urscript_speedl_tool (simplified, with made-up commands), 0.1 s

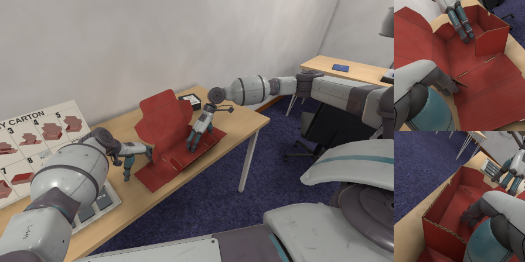R 19 640 709, -4 100 -1, -68 -3 -73, 119, tips 21 -15 151, 30 130 153, 6 131 154. L -258 631 535, -2 100 0, -59 -1 -81, 119, tips 21 14 152, 30 -125 155, 6 -130 155. Base. Camera 1480, 0 62 78, 100 1 0

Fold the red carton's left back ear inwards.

right: speedl(in_tool([0.000, 0.000, 0.000, 0.00, 0.00, 0.00]), a=5)
right: rq_move(20)
right: set_thumb([0.000, 0.000, 0.000])
right: set_index([0.000, 0.000, 0.000])
right: set_middle([0.000, 0.000, 0.000])
left: speedl(in_tool([0.046, -0.123, -0.003, -0.01, 0.01, 0.19]), a=5)
left: rq_move(0)
left: set_thumb([0.000, 0.000, 0.000])
left: set_index([0.000, 0.000, 0.000])
left: set_middle([0.000, 0.000, 0.000])
set_base([0.000, 0.000, 0.00])
